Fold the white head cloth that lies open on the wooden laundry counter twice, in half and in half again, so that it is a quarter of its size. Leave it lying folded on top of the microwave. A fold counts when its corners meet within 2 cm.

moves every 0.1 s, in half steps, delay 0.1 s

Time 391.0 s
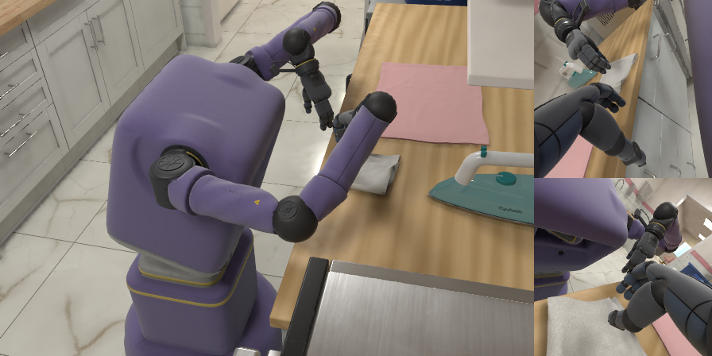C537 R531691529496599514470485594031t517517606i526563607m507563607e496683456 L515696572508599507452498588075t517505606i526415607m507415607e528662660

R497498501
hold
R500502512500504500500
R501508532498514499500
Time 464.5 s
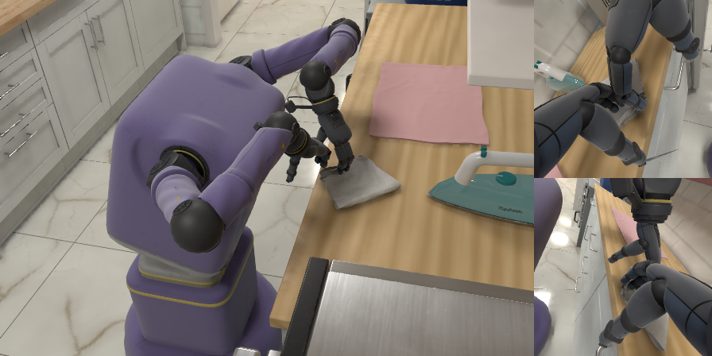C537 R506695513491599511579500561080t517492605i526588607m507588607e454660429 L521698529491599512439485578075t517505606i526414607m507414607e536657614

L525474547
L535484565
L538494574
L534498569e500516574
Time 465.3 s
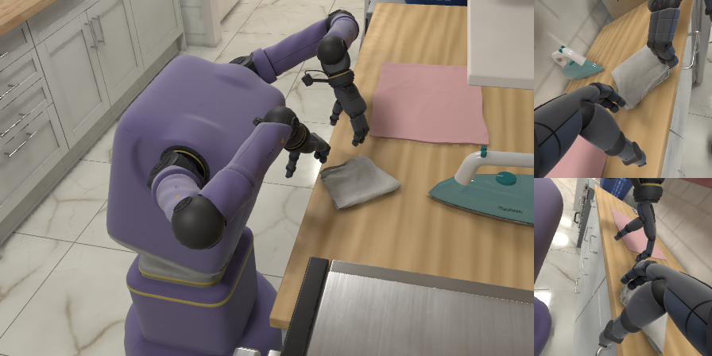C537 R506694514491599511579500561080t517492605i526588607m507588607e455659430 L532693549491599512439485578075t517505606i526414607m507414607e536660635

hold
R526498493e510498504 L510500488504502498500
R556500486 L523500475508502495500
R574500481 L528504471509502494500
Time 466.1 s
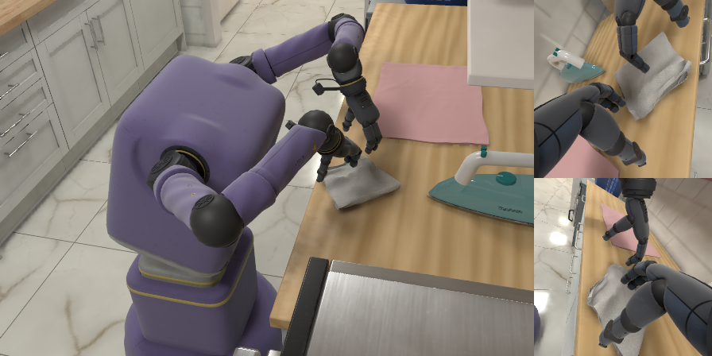C537 R525694508490599511579501561080t517492605i526588607m507588607e463661433 L540694541496598520440481578075t517505606i526414607m507414607e537659625

R563504483 L518504479503502495500
R551506487 L516506482502502497500
R542508489 L515506484502500497500
R535508489 L510506485
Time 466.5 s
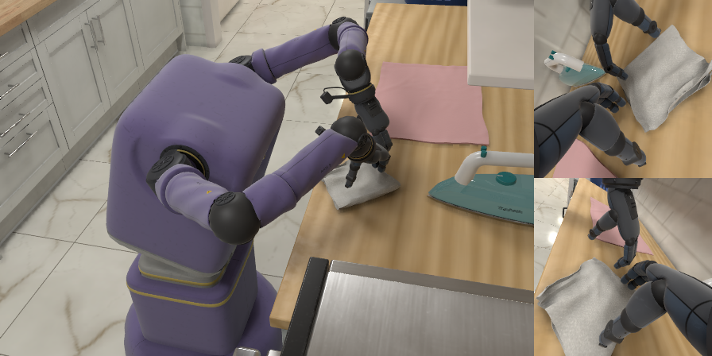C537 R541696504491599512579500562080t517492605i526588607m507588607e472663437 L546696536499597524440480578075t517505606i526414607m507414607e537659617

R527510491 L508506488
R517506496 L506502494500500500500
hold
hold
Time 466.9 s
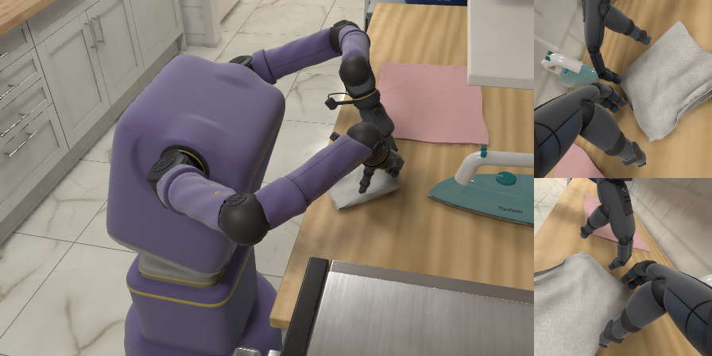C537 R546699502491599512579500562080t517492605i526588607m507588607e474665437 L547697533500597525440480577075t517505606i526414607m507414607e537660615

hold
hold
R497500501 L497506501
R498502499 L496514500
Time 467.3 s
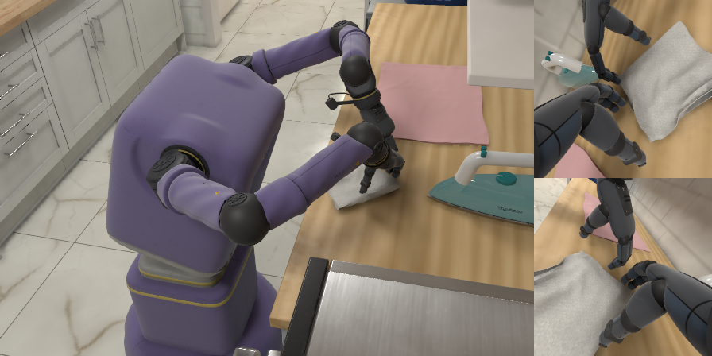C537 R546699502491599512579500561080t517492605i526588607m507588607e474665437 L547697533500597525440480577075t517505606i526414607m507414607e538660615

R498504496 L496516500
R498504496 L496512500
L496508500
L496504500
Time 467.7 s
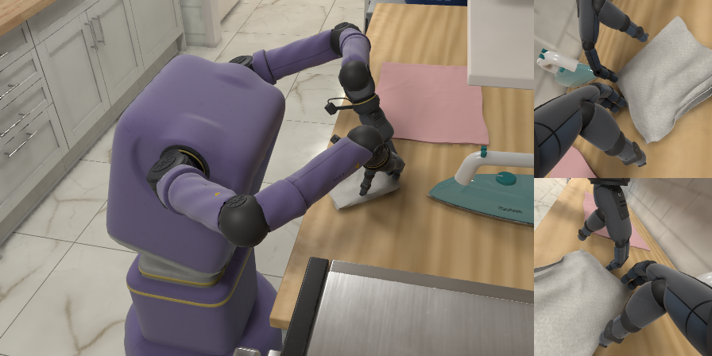C537 R546700501491599512579500561080t517492605i526588607m507588607e474665437 L547701533500597525440480577075t517505606i526414607m507414607e538662615

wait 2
L497500501
hold
L496502502
R499498502
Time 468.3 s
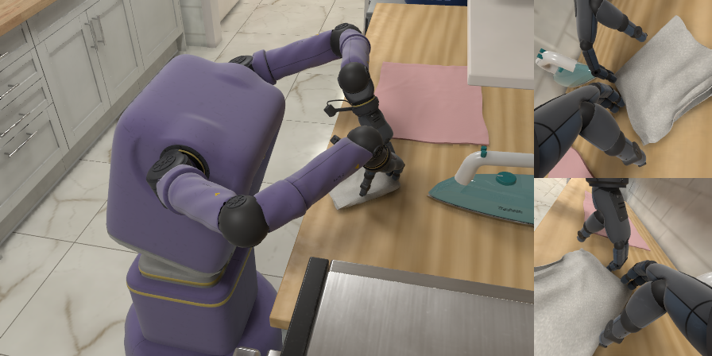C537 R546700501491599512579500561080t517492605i526588607m507588607e474666437 L547701533500597524440481577075t517505606i526415607m507415607e538662615

Li500500499
L499502502
hold
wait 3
R498494503496500507500e513490513 Li500499500
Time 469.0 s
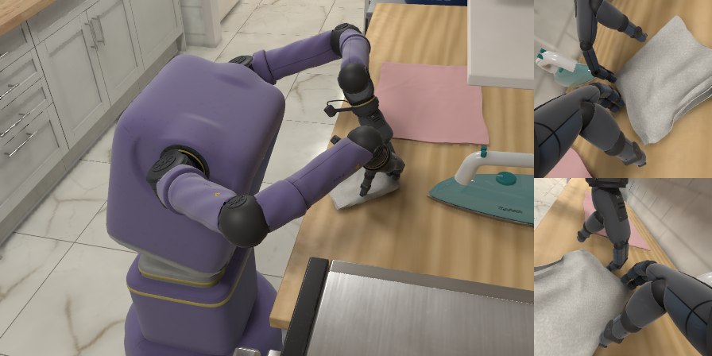C537 R546700501491599512579500561080t517492605i526588607m507588607e474666437 L547702533500597524440481578074t517505606i526415606m507415606e538662615

R500492504491500513500e523482524 L496502502
R503490507489502514500e523478527
R501492506490502512500e523482527
R500496504493500507500e516494515
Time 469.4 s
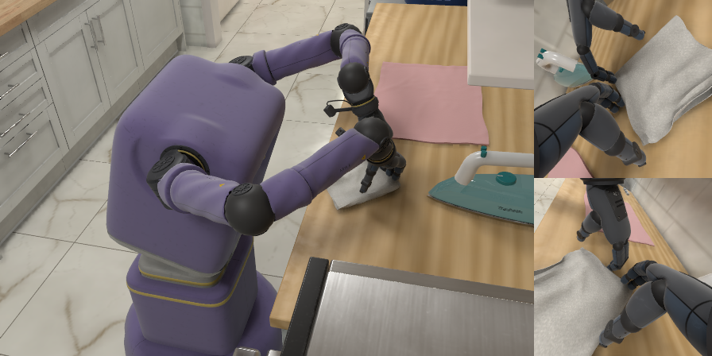C537 R547699501481598505579512560080t517492605i526588607m507588607e478661442 L547702533500597524440481577075t517505606i526415606m507415606e538662615

R499502502
R498506499
R499506497
R499504497
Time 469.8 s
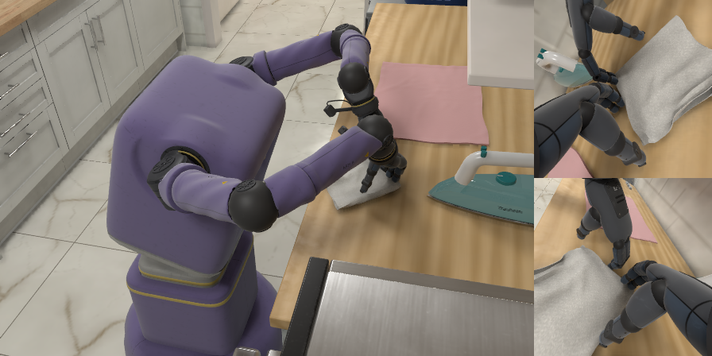C537 R547700501480598504579514560080t517492605i526588607m507588607e478662442 L547702533500597524440481577075t517505606i526415607m507415607e538662615

R500504496
R502504494
R502504497
R501500498
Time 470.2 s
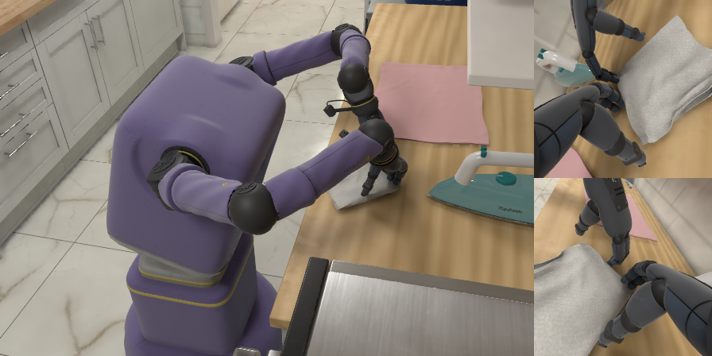C537 R547701500480598504579514560080t517492605i526588607m507588607e478662442 L547702533500597524440481577075t517505606i526415607m507415607e538662615

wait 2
Li500499500
R497498501
R497500501
R499500502
R499500502
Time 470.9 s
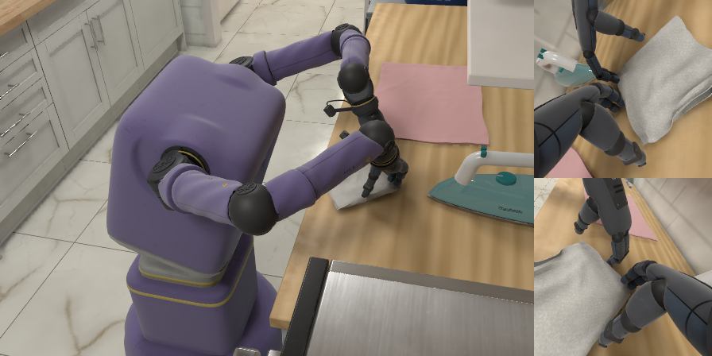C537 R548702500480598504579514560080t517492605i526588607m507588607e478663441 L547702533500597524440481577075t517505606i526415607m507415607e538662615

hold
R497500501
R498500499
R500500496
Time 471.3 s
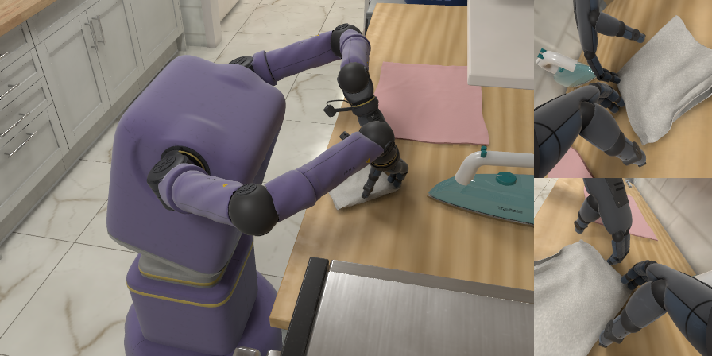C537 R548702500480598504579514560080t517492605i526588607m507588607e478663441 L547702533500597524440481577075t517505606i526415607m507415607e538662615

R503498495
R502500497
R500500496
R500500496
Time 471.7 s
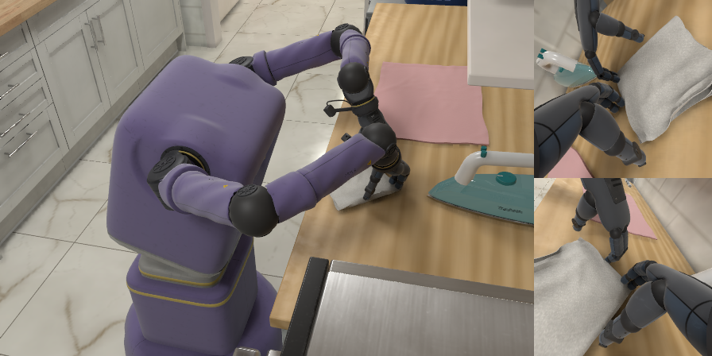C537 R548703498480598504579514560080t517492605i526588607m507588607e478664441 L547702533500597524440481577075t517505606i526415607m507415607e538662615

R499498497
hold
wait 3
R499502502
hold
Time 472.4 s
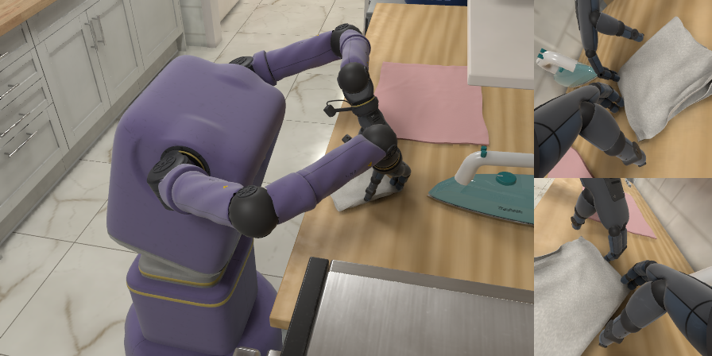C537 R549703498480598504579514560080t517492605i526588607m507588607e478664441 L547702533500597524440481577075t517505606i526415607m507415607e538662615

R497502501
R497502501
hold
R499504502
Rm500501500 Li500499499
hold
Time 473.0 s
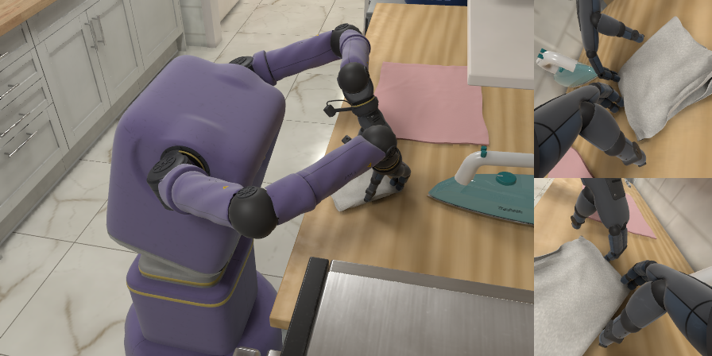C537 R549703498481598504579513560080t517492605i526588607m507588607e478664441 L547702533500597524440481577075t517505606i526414606m507414606e538662615

Rm500501500
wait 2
R497482501 L502496504i500499500
R496460500 L505488508
R495446504499496502500 L508480510
R491446506497492501500i500499500m500499500 L506476509i500501500
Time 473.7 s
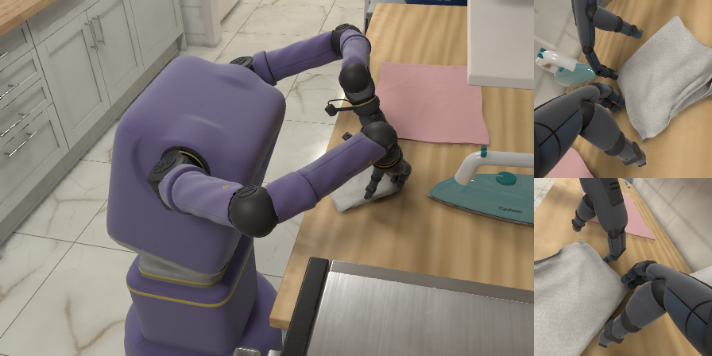C537 R549698498480598504578514561080t517492605i526588607m507588607e478662442 L548700533500597524440480577075t517505606i526414606m507414606e538662616

R484458511497478498500e506484516 L508476510
R475470513493464496500t500501500m500499500 L507476512
R471480515490456496500 L504474512
R470486517490452496500t500502500i500499500 L502472515
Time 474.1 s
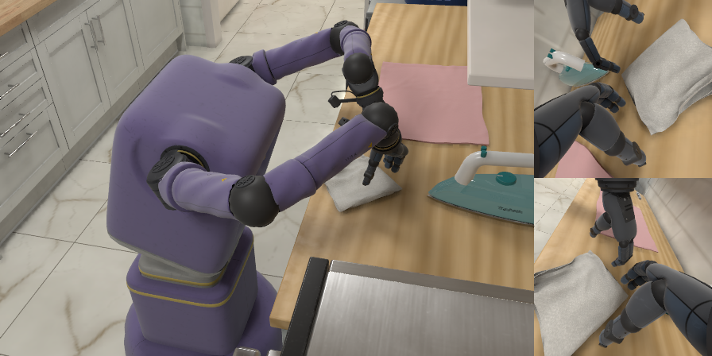C537 R545690500482598496565515574079t517493605i526588607m507588607e479659444 L549696535500597525440480578075t517505606i526414607m507414607e538660617

R468490517490450496500t500501500m500499500 L500470519500502500500
R467490519490452496500t500501500 L493472522498504499500
R468488517490452496500i500499500m500499500e513498513 L482480529496504500500
R469488516493452496500i500499500m500499500e513496513 L469488537496506500500
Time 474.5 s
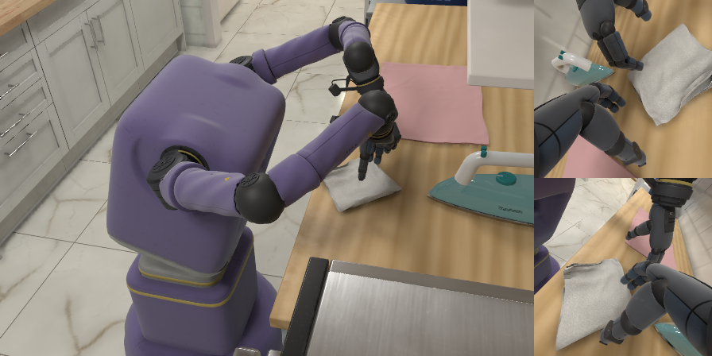C537 R539689503488598485538519590077t517495605i526587607m507587607e481660446 L549691539500597524441481578075t517505606i526414607m507414607e537659620

R468488517493452496500e512498515 L464494541496506500500
R468492517490450496500e513494517 L464496541497506501500
R468496517490450496500e514498516 L464494541497508501500
R468500517492452495500 L461492542496508500500
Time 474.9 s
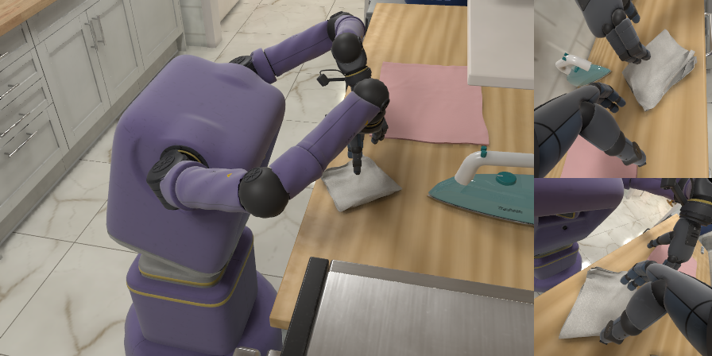C537 R532687506500597475499525597076t517495605i526586606m507586606e484658449 L542689548502598521445484582075t517505606i526414607m507414607e536659632

R469508518493452496500 L461496542496506500500
R469512518493452496500 L464496541496506500500
R469514518493452496500 L464496541496508500500e489506543
R469512518493450496500 L463498540494506501500e489508547
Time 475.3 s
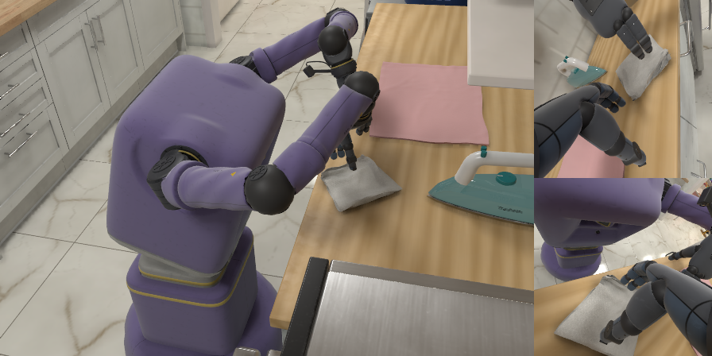C537 R527688510511595472469530590076t517495605i526586606m507586606e486659451 L535689556504598517449487585075t517505606i526414607m507414607e535660640

R469512518495450497500 L463502536496504500500e490508538
R470512517495452497500 L465510530496504500500e492512535
R470514517493452496500 L465512525494502498500
R470514517493452496500e513506513 L465514525495500497500
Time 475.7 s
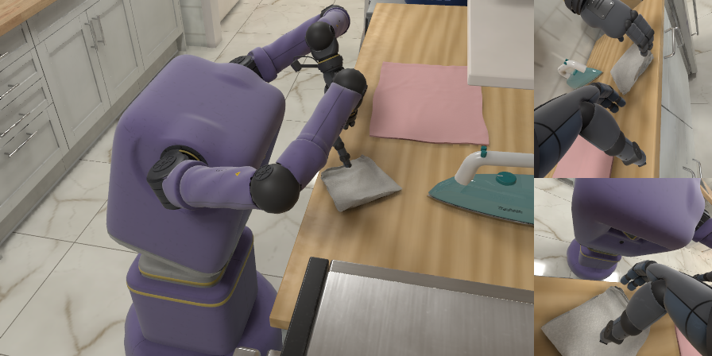C537 R521692514526593476436535568076t517495605i526586606m507586606e489661454 L527690564505599513452491588075t517505606i526414607m507414607e532662651

R470514517494452494500e510504511 L465514525495500497500
R471514515494452494500e511506512 L465514521495502497500
R474520514495458497500e511506512 L469514518495502497500
R481528511497468498500e512516508 L476514515496500500500
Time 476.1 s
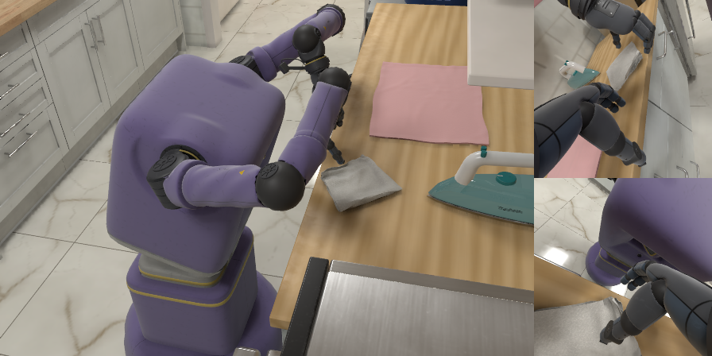C537 R515696518537591483417541539076t517495605i526586606m507586606e491661456 L519694569508599508453496588075t517505606i526414607m507414607e530664657

R488530507498482499500e507516500 L480508513
R492528502498492499500e506516499 L482504510498500499500
R497520498 L490502505
hold
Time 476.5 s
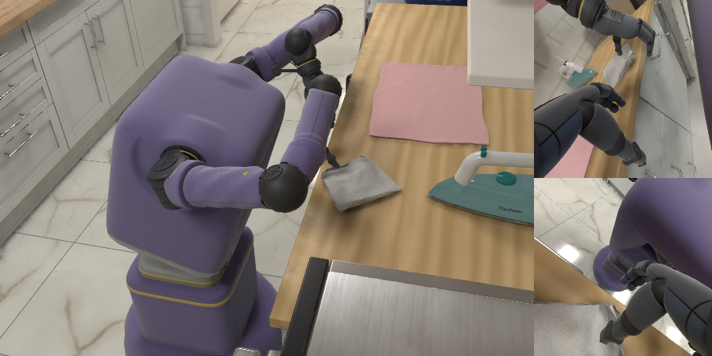C537 R513702519540591487414542527076t517495605i526586606m507586606e492664456 L516696572508599506452498588075t517505606i526414607m507414607e529664659

R497498501
L498498499
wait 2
R498508496
R499518494
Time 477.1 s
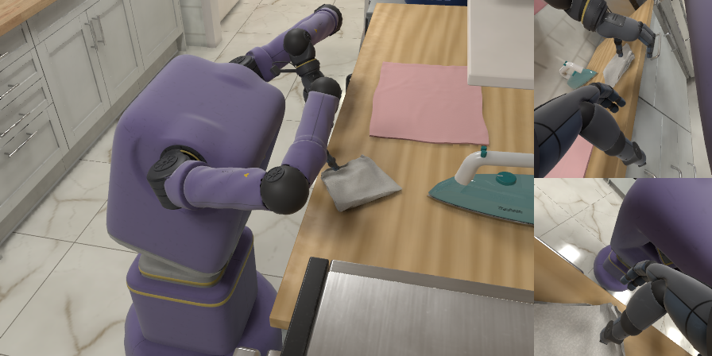C537 R513703519540591487414542528076t517495605i526586606m507586606e492664456 L516697572508599506452498588075t517505606i526414607m507414607e529664659

R499520494
R498518496
R497518498
R498514499
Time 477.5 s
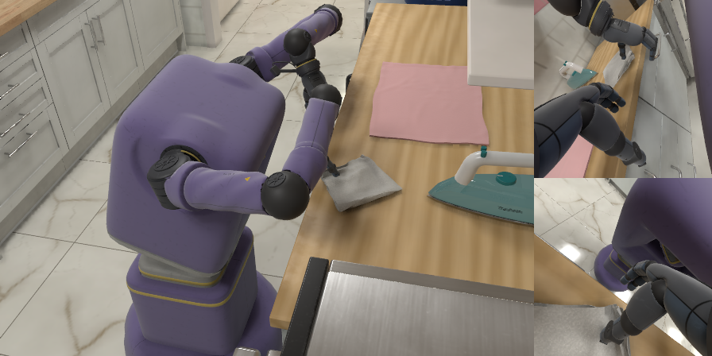C537 R513707518540591487414542528076t517495605i526586606m507586606e492667455 L516697572508599506453498588075t517505606i526414607m507414607e529664659

R497506501
R497500501
hold
hold
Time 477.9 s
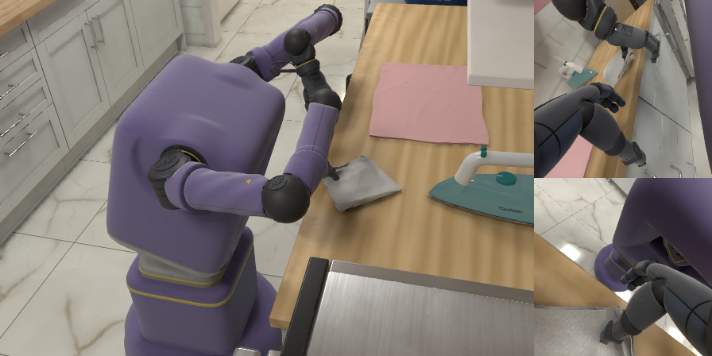C537 R513709518540591487414542528076t517495605i526586606m507586606e492668454 L516696572508599506453498588075t517505606i526414607m507414607e529664659

hold
R498500499
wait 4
R497500501
hold
hold
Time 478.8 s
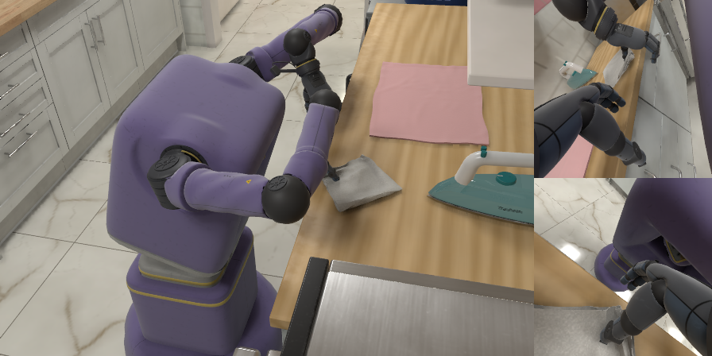C537 R513710518540591487414542528076t517495605i526586606m507586606e492669454 L516696572508599506453498588075t517505606i526414607m507414607e529664659

hold
R497498501
R492500502
R488500504
R486498503
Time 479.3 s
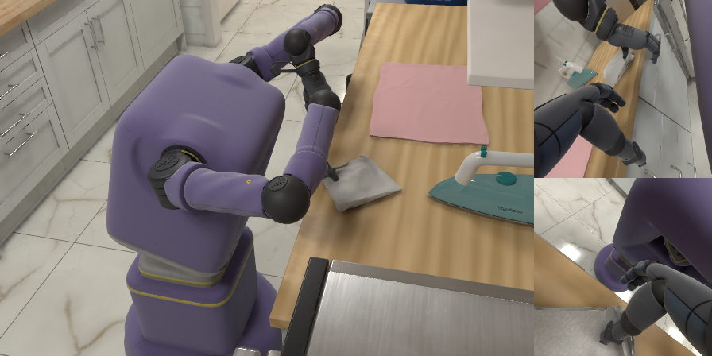C537 R512710518540591486414542528077t517494605i526586606m507586606e492669454 L516697572508599506453498588075t517505606i526414607m507414607e529664659

R486498503
R487500501t500502501
R487500501
R486498503
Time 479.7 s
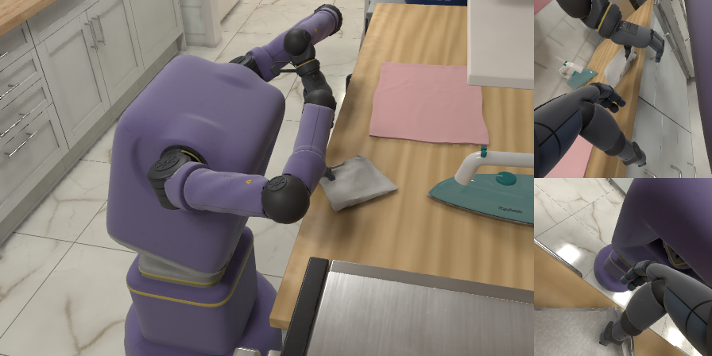C537 R510710519540591487414542528078t517493605i526586606m507586606e492669454 L516697572508599506453498588075t517505606i526414607m507414607e529664659

R486498503
R486500503t500504501
R486500503
R486500503
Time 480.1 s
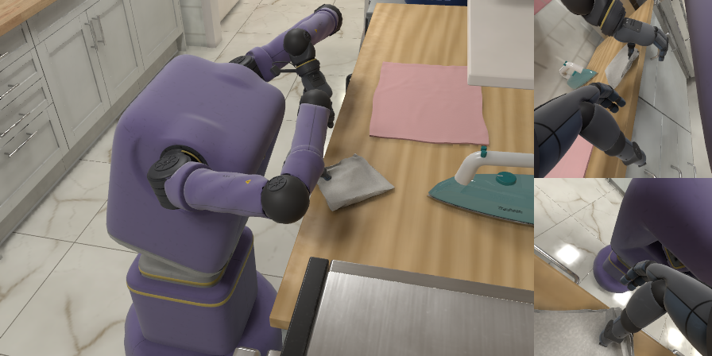C537 R507710520540591487414542528078t516493605i526586606m507586606e492668454 L516696572508599506453498588075t517505606i526414607m507414607e529664659

R486500503t501505501
R488498504
R488500504
R486500503
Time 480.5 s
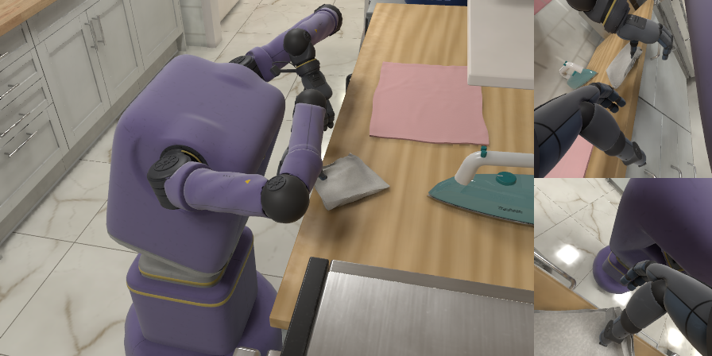C537 R505710521540591486414542528077t517494606i526586606m507586606e492668454 L516697572508599506453498588075t517505606i526414607m507414607e529664659

Rt500505501
R494500501
hold
hold
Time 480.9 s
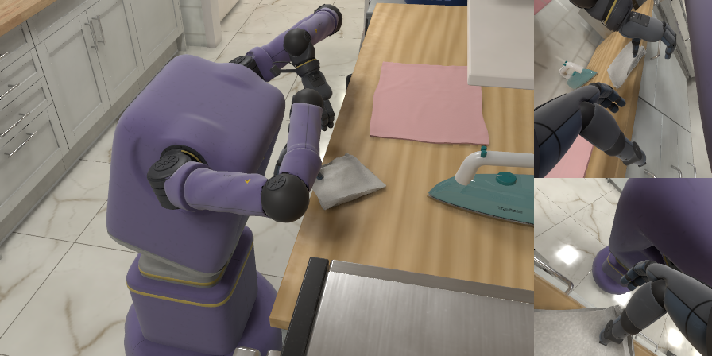C537 R503710521540591486414542528077t517494605i526586606m507586606e492668454 L516697572508599506453498588075t517505606i526414607m507414607e529664659

R498500499
R497500498t500506501
R493500500
R492500502
R493500503
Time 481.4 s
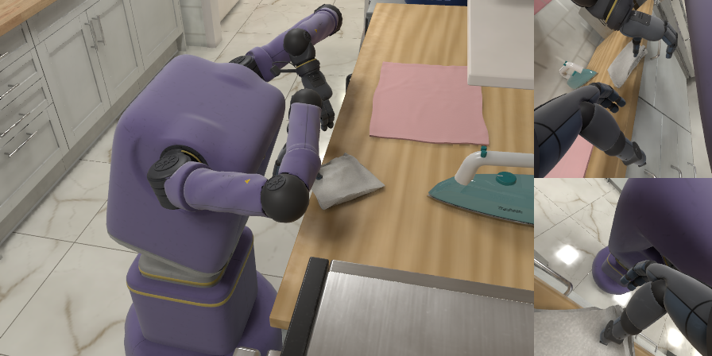C537 R502710521540591486414542528076t517495605i526586606m507586606e492668454 L516696572508599506453498588075t517505606i526414607m507414607e529664659

R494494501
R496484500
R497482501
Rt500498500
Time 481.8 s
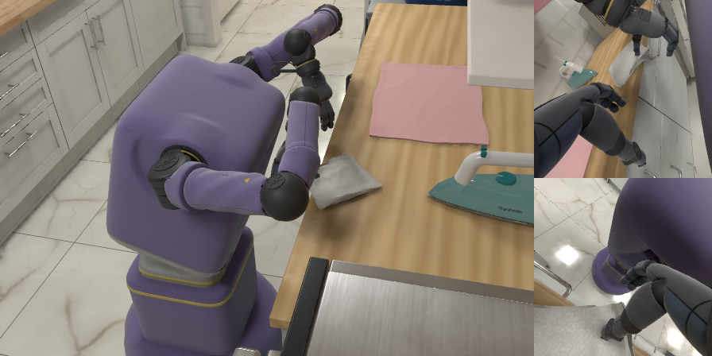C537 R502708521540591487414542528072t517499606i526586606m507586606e492667454 L516697572508599506453498588075t517505606i526414607m507414607e529664659

R498496499t500496499
hold
hold
hold
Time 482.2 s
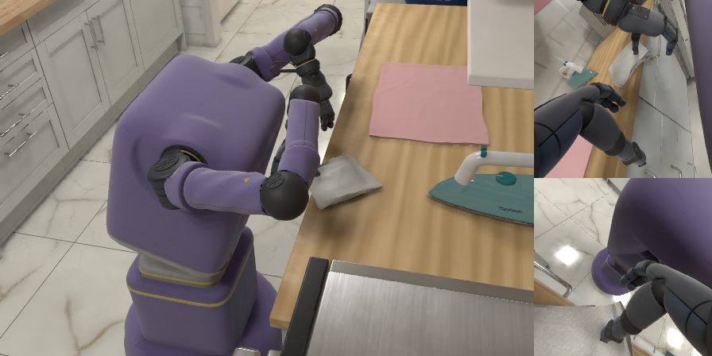C537 R502708521540591487414542528076t517495605i526586606m507586606e492667454 L516696572508599506453498588075t517505606i526414607m507414607e529664659

Rt500499500
hold
R499498502499500497500t500501500
R504502500497500486500t500506501i500497500m500498500
R507508500493500477500t500505500i500495500m500495500
R508508498492500471500t500504500i500495500m500495500
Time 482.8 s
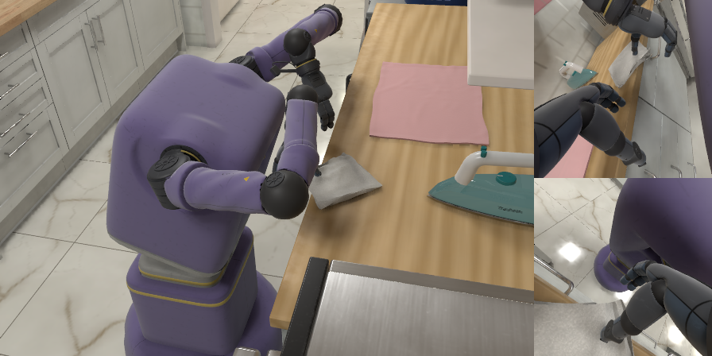C537 R503708521546588485417548527072t517498606i526585606m507585606e492666455 L516697572508599506453498588075t517505606i526414607m507414607e529664659

R507506497491500470500t500501500i500499500m500499500
R507504497491500470500t500506500i500495500m500497500e497482505
R506504499492500469500t500504500i500495500m500495500
R506502499491500470500t500504500
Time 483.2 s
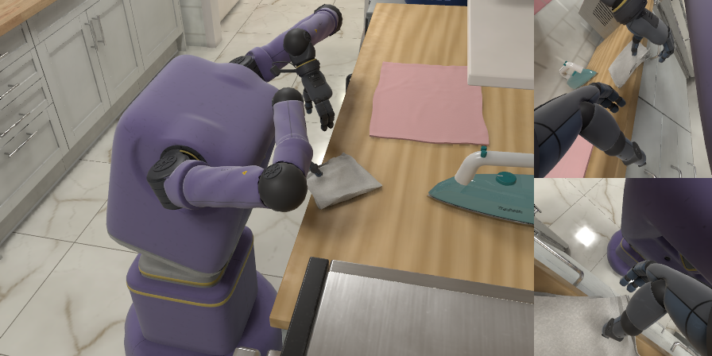C537 R506710520566572479432569522061t517503606i526579607m507579607e491661456 L516697572508599506453498588075t517505606i526414607m507414607e529664659

R507502497491500473500t500504500i500495500m500495500
R505500496493500474500i500495500m500495500
R504498498493500477500t500504500i500495500m500495500
R503496499495500482500t500503500i500495500m500495500
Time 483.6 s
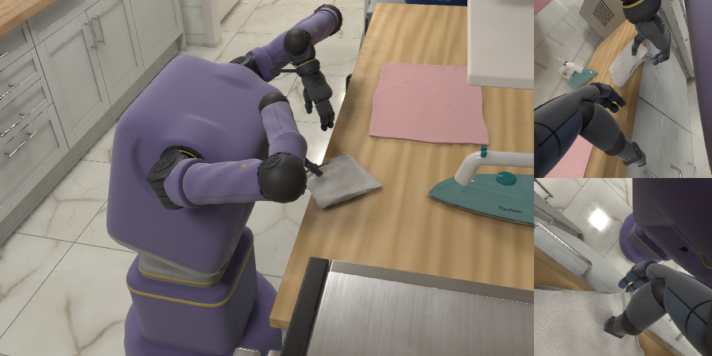C537 R508710520579556475446583518051t517507606i526574607m507574607e491658459 L516696572508599506453498588075t517505606i526414607m507414607e529664659

R503496499496500488500t500509500i500495500m500495500
R501496498498500492500t500503500i500495500m500495500
R501494498499500494500t500508500i500495500m500495500
R501494498t500503500i500495500m500495500
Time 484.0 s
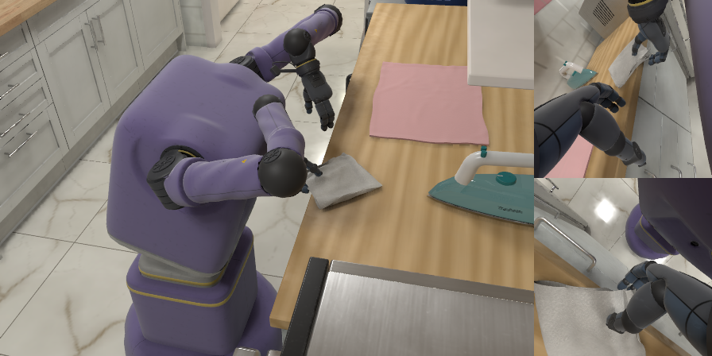C537 R509709520582551474452586516041t517512606i526568607m507568607e492657460 L516697572508599506453498588075t517505606i526414607m507414607e529664659

R501494498t500503500i500495500m500495500
R498494499t500504500i500495500m500495500
R498494499i500495500m500495500
Rt500505500
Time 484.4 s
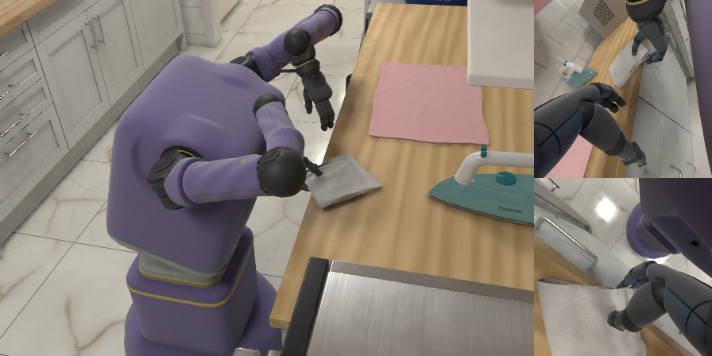C537 R509708519583550474452587516029t517517606i526562607m507562607e491657460 L516697572508599506453498588075t517505606i526414607m507414607e529664659

Rt500504499i500497499
Rt500510498i500493498m500496499
Rt501512497i500491497m500495499
Rt500508498i500493498
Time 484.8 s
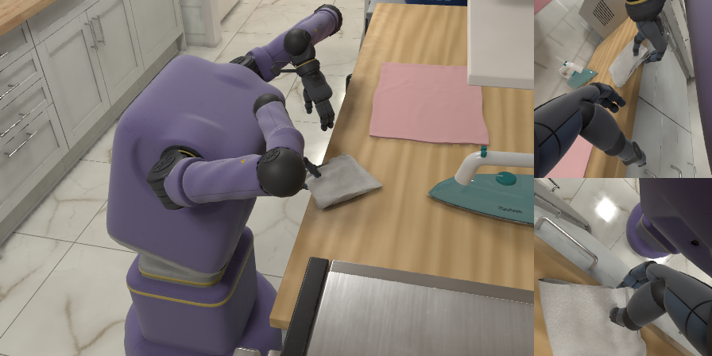C537 R509708519583550474452587516018t517524605i526558606m507558606e491657460 L516697572508599506453498588075t517505606i526414607m507414607e529664659

Rt500502500i500497500
Rt500498501m500501501
Ri500500501
Rt500498501
hold
Rm500500501
hold
R497494501501500503500t500499500
R497488501502500508500t499500500m500499500e495500490
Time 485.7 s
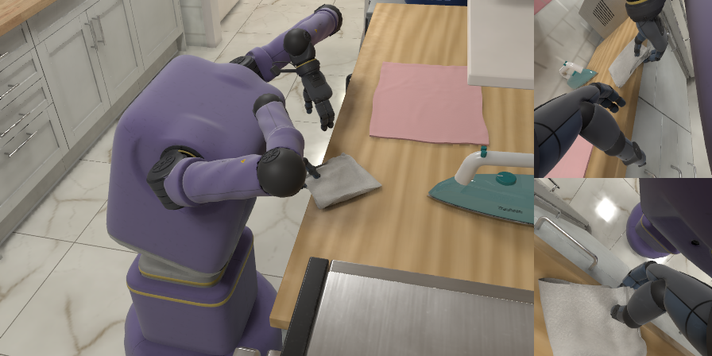C537 R509708519582551474452586516013t517526605i526554606m507554606e491657460 L516697572508599506453498588075t517505606i526414607m507414607e529664659

R498486499503500514500t500502500i500498500e491498487
R498488499505500518500t500507498i500495498m500498499e495508490
R500488500505500518500t501512497i500492497m500496499e501512487
R501488498505500515500t501513496i500491496m500496498e499510487
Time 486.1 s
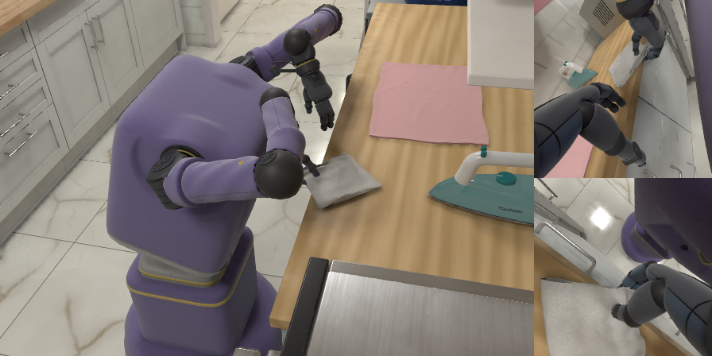C537 R509706519576560475443580518008t517529604i526552606m507552606e490657458 L516696572508599506453498588075t517505606i526414607m507414607e529664659

R501490498502500511500m500497499
Rt501507498i500494498m500498500
hold
Ri500494498
